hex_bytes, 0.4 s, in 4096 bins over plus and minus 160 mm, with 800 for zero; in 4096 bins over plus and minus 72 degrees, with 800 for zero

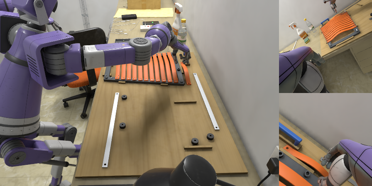R 215 606 1082, 0 100 0, 100 0 6, 27, tips 15 26 124, 24 68 125, 6 69 126, -10 40 66. L -550 494 1237, 0 100 0, -98 0 -21, 96, tips 15 12 123, 21 -106 124, 4 -106 125, -13 -107 122. Base. Camera 1479, -2 61 79, 100 3 0

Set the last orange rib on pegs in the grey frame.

800800800800800800B66800800800800800800800800800800800800800800800800800800000800800800800800800800800800800800800B2192F797
